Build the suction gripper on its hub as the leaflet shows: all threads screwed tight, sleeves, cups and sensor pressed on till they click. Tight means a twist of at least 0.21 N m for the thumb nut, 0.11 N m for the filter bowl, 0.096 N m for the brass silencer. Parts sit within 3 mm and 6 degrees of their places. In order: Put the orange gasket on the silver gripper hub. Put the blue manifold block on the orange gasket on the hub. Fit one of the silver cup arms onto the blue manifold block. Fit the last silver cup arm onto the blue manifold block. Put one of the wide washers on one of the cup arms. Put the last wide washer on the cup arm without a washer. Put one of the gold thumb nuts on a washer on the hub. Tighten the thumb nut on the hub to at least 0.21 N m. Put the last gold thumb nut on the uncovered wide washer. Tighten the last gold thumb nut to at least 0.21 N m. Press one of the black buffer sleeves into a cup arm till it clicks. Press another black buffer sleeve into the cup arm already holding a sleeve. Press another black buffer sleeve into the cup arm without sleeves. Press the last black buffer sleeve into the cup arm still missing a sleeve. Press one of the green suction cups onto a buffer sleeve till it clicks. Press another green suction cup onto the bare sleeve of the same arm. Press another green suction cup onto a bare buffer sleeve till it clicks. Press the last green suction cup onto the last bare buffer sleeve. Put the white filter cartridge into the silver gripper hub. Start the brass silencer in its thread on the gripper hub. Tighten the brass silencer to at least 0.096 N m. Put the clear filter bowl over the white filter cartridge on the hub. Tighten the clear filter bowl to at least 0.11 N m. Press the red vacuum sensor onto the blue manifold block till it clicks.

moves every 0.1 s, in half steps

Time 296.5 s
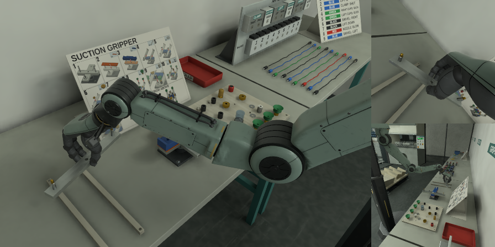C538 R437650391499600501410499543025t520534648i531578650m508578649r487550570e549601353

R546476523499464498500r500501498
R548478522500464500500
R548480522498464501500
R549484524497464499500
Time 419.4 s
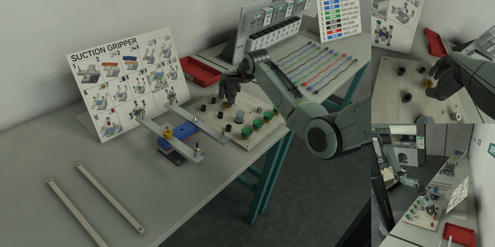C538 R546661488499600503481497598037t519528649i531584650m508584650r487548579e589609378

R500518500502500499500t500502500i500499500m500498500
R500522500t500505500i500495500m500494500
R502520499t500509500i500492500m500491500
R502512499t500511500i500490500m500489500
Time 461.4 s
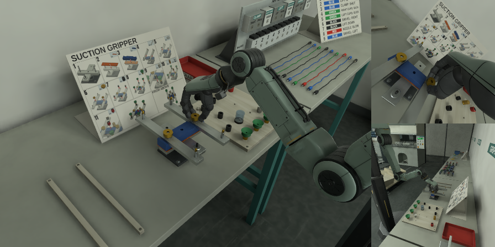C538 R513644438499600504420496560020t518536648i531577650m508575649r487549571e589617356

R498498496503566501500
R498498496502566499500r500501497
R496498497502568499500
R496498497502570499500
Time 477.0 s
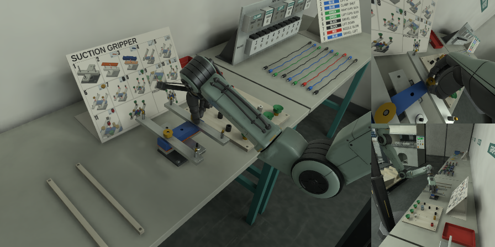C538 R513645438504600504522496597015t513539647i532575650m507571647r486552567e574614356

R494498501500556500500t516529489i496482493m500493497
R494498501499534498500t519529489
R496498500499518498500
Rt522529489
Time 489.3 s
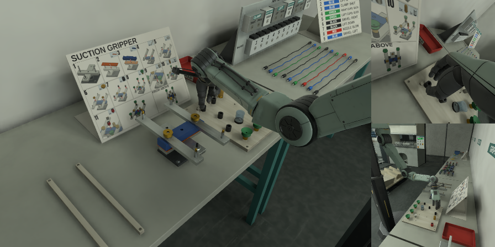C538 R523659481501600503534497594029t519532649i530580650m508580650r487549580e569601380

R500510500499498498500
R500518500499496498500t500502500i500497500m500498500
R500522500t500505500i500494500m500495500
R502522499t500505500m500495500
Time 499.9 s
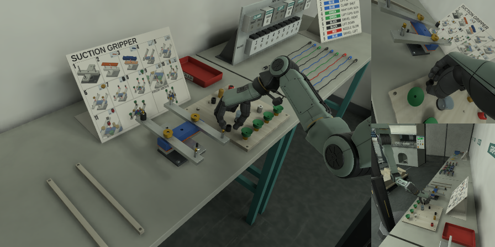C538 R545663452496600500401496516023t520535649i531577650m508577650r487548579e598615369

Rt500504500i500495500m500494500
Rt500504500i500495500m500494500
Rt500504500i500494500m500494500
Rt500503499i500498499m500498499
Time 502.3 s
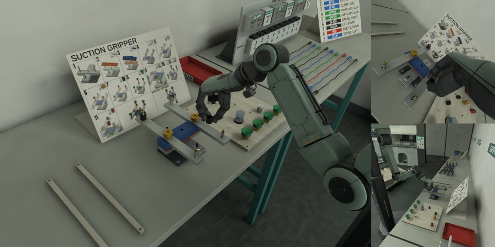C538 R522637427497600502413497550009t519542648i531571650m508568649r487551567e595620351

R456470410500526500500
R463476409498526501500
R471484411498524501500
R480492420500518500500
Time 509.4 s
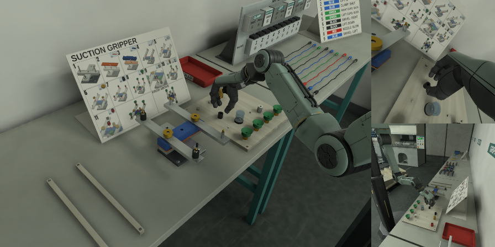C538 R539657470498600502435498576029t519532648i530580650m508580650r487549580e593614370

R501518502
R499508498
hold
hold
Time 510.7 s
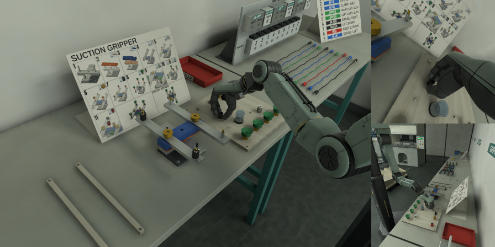C538 R539664470497600503434496575019t519537648i530574650m508576650r487549580e594614369

Rt500503500i500495500m500496500
Rt500503500m500495500
Rt500503500i500496500m500495500
Rt500499500i500499500m500495500
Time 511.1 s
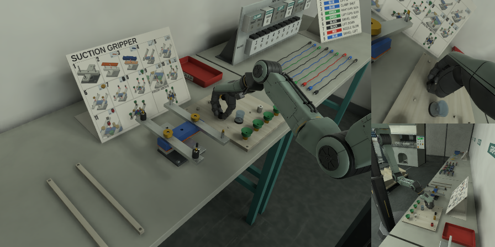C538 R539664470497600503434496575012t519539649i531570650m508570650r487549580e594614369

R499498498t500502500i500499500m500500499
R497484499t501507498i499497499m500499499r500500498
R492466498t501513496i499495498m500498498r500500496
R476448493m500496498
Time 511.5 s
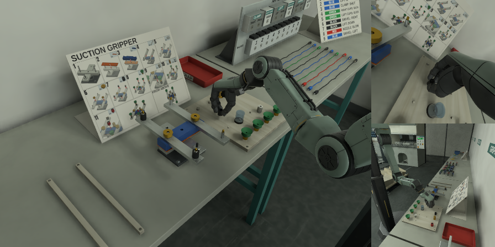C538 R538659470497600503434496575010t519541648i530570650m508570649r487549577e594614369

R458438489498498501500t501511497i499493498m500494498r500500496
R440434485499496498500i499492498r500500497
R429438481499496498500t502513496i499491497m500493497r500500497
R422444481499494498500t502514496r500501497
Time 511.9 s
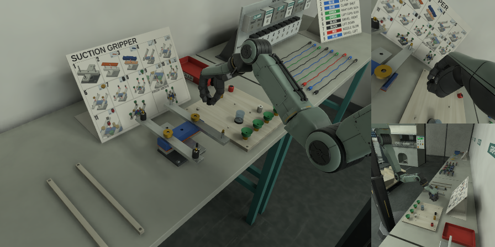C538 R524645466498600503432496574009t519541648i531568650m508569649r487549573e588612371

R419450480t503516495i498492497r500501497
R418454478500496500500r500501497
R415458477498494501500r500501497
R421464479498494501500
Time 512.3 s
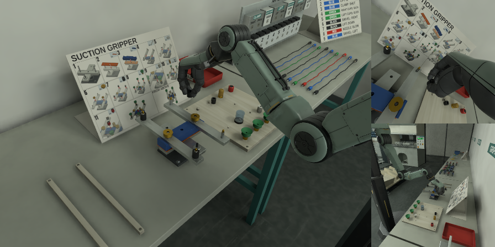C538 R506635462498600502429497571009t519541648i531568650m508569649r487550569e579608375

R429472481
R440482485r499501499
R452492487500498500500
R470500491
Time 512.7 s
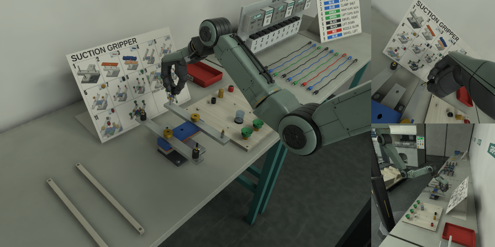C538 R494632458499600502428498570009t519541648i531568650m508569649r486551568e571604377

R486508496
R495510498501500502500
R499510498
R500506500
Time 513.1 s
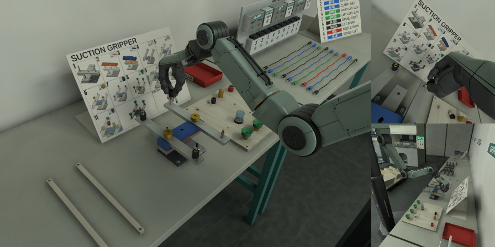C538 R492635458498600502428497570009t519541648i531568650m508569649r486551568e571604376

R500504500
hold
hold
hold
R500508500497500504500
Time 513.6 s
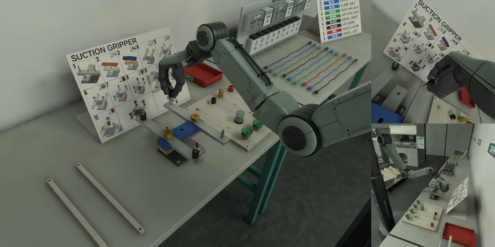C538 R492635458498600502428497570009t519541648i531568650m508569649r486551568e571604376

R500514500497500506500
R502514499
R501510497
R499508498
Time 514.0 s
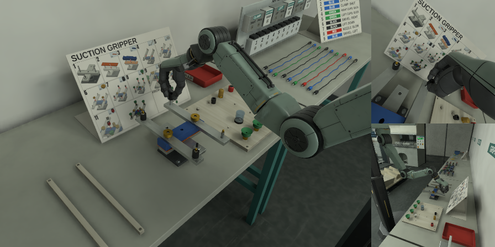C538 R492637458495600501428496570009t519541648i531568650m508569649r486551568e572605375

R500506500
R500504500
R500504500
R500504500
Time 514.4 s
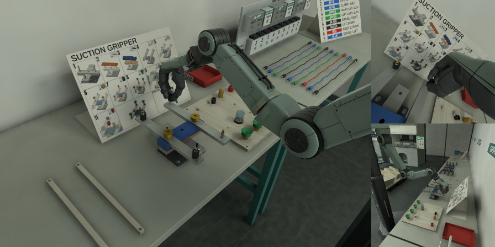C538 R492639458495600501428496570009t519541648i531568650m508569649r486551568e572605375

R500506500
hold
hold
hold
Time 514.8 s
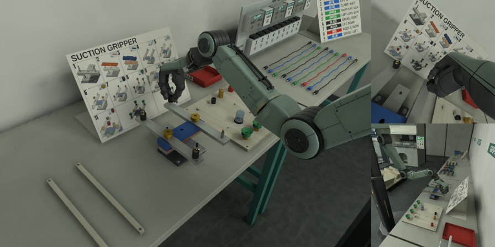C538 R492640458495600501428496570009t519541648i531568650m508569649r486551568e572605375

R500510500t505523492i498488495m499491496
R500522500t505525491i498487495m499490496
R502526499t505526490i497486494m499489495
R500524500
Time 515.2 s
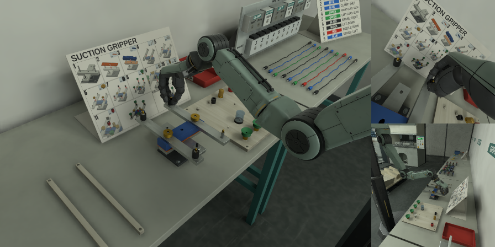C538 R492643458495600501428496570007t520542648i531568650m508569649r486551568e573606375

R500522500
R501526497
R500528500
R500526500t503525490i498487495m500489495
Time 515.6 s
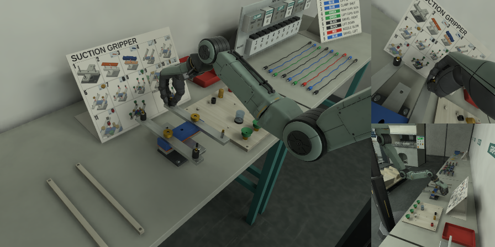C538 R492644458494600502429495570007t520542648i530568649m507568648r486551568e573606374

R502516499
R500508500
R499500498
R499494498
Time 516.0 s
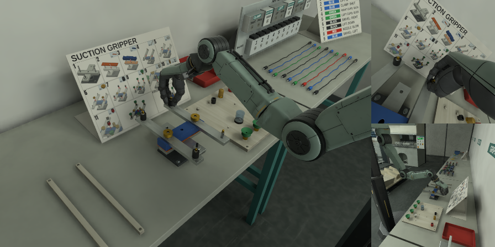C538 R492644458495600501429496570007t520542648i532568649m508568649r486551568e573606374

hold
Rt502519494i497490497m499492496r500501499
Rt502520493m499491496
Rt502523492i497488496m499490495
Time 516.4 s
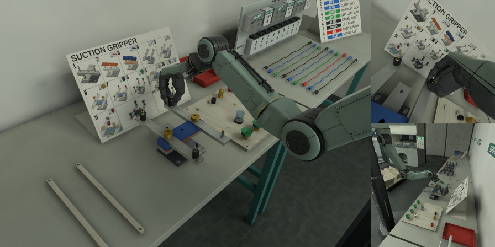C538 R492644458495600501428496570008t520542648i531568650m507568649r486552567e573606374

Rt502518494i498490496m500492496
R500496500t501506498i500497499m500497499
R500496500500498500500t501500500i500501500m500501500
Rt500499500m500501500
R502496499500498500500i500501500m500501500
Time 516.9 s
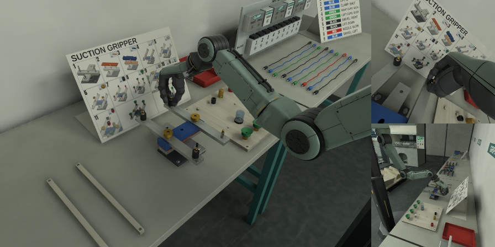C538 R492644458495600501428496569011t520539649i531569650m507570649r486552567e573606375

R500496500500498500500t500500499i500501500m500501500
R500496500t500498500i500503500m500503500
R503482501t500494500i500509500m500508500r500498504
R507466505500502500500t500498500i500504500m501504500r500498505
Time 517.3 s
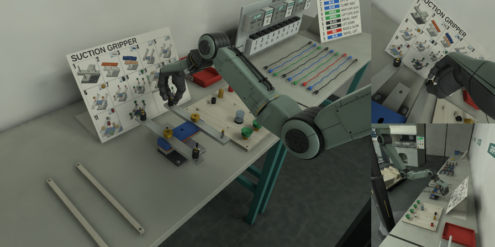C538 R492640458495600501427496569020t520536648i531575650m507575649r486551569e573606375

R525462521500512500500t500496500i500505500m501504500r501497507
R545468537500522500500t500497500i499504500m501504500r501498507
R557484547499528498500r501499506
R560500552499532498500r500500505
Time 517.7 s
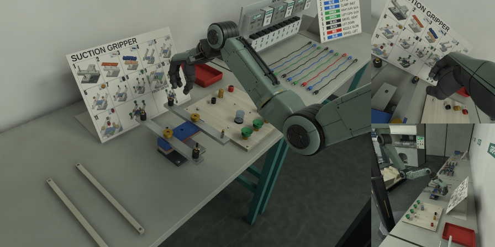C538 R502635467495600501440496580028t520533648i530580650m508580649r487549577e574605377

R560514552501534497500r500500503
R559522550501532497500
R558526549502532499500
R558530549502534499500
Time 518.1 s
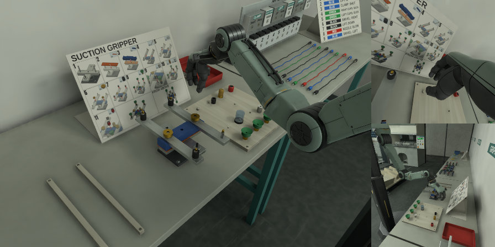C538 R516640478497600502463497593029t519532648i530580650m508580649r487549579e577605380

R558534549501534497500
R555536548501532497500
R551540545501532497500
R548544543503532496500
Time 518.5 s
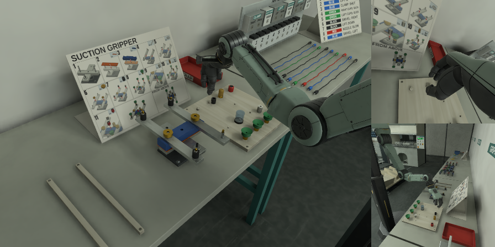C538 R526647487498600502484498599029t519532648i530580650m508580649r487549579e578603383

R543548538504526498500
R537550530502518499500
R523540517502510499500
R508526507
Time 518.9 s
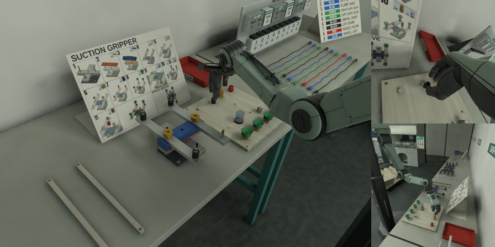C538 R534657494500600503498497600029t519532648i530580650m508580649r487549579e579602386

R500516500
hold
R500502500500500500500
hold
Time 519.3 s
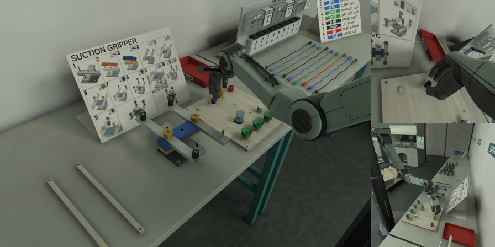C538 R534659495500600504499496600029t519532648i530580650m508580649r487549579e579602386

hold
hold
R501510497
R501518497t500501501i500498500m500499501
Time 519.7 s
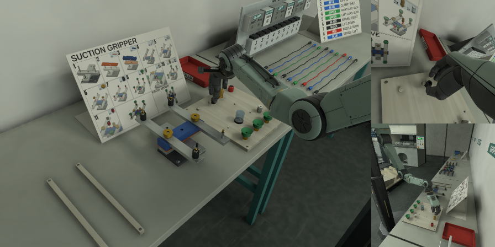C538 R534661494500600503499497600029t519532648i530580650m508580649r487549579e579602386

R500522500t500504501i500495500m500496501
R500520500500498500500i500495500
R500514500500500500500t500506500i500494500m500494500
Rt500506500i500494500m500494500
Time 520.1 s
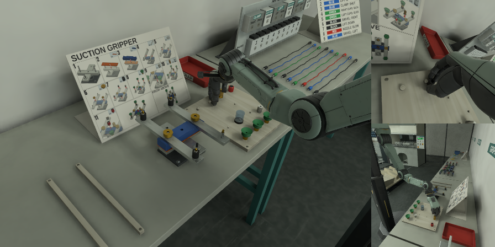C538 R534665495500600503498497600018t520537649i530574650m508575650r487549579e579602386

Rt500506500i500494500m500494500
Rt500506500i500494500m500494500
Rt500505498i500498499m500498498
Rt501512496i499495498m499495497r500500497
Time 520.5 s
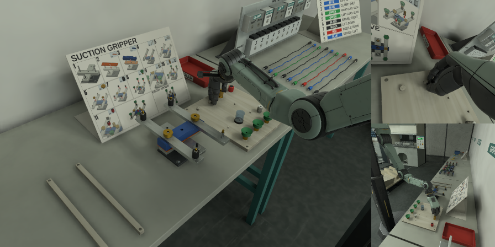C538 R534664495500600504498496600012t519539650i531570651m509571651r487549579e579601386

R501498497t502517494i499493497m499493496r500500496
R500482496t502517494i498492497m499493497
R500464491500498500500i498491497m500493497r500500497
R499450473500492500500t503515495r500500497
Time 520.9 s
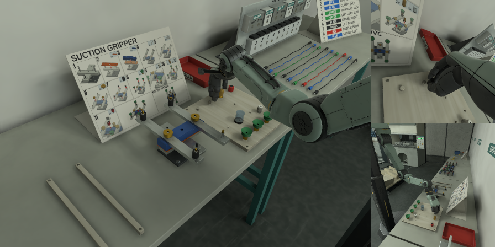C538 R534659493500600504497496600008t519543648i531571650m508570649r487549575e579602385

R500446450499484498500r500500497
R500448432499478498500r500501497
R499452421500472500500i498490496r500501497
R498458412497470499500
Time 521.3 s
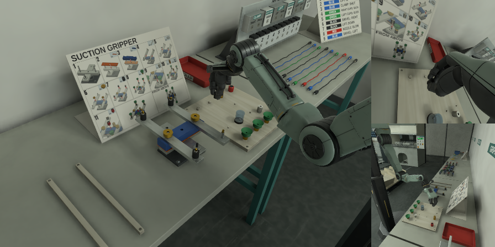C538 R534648477499600505479495598008t519543648i531571650m508570649r487550571e584610374

R498462408497470499500r500501497
R497466406497468499500
R498470403497468499500
R498472403496468500500i498491497r499502498
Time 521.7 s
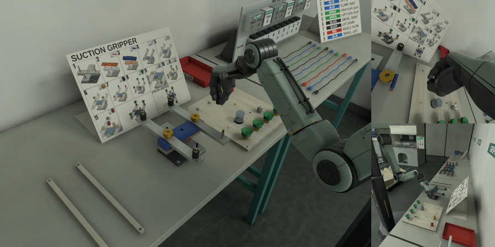C538 R534640457499600504457496590008t519543648i531571650m508570649r487550568e590616361

R500474402496468500500
R499478401497468499500
R497480402497468499500
R497482406497470499500
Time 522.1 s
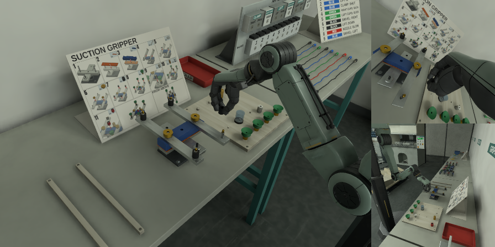C538 R534635435498600504437496578009t519543648i531571650m508570649r486552567e596620350

R498486412497476499500
R499490426497482499500
R499494439497488499500
R499500460
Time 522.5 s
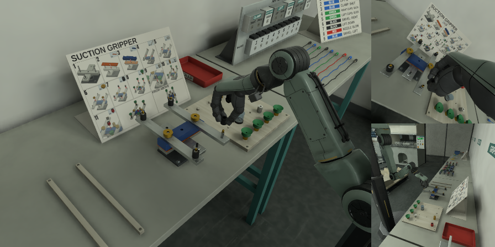C538 R533633420499600503428497570009t519543648i531571650m508570649r486552567e601622341

R498506476
R499508489
R500510496498500501500
hold
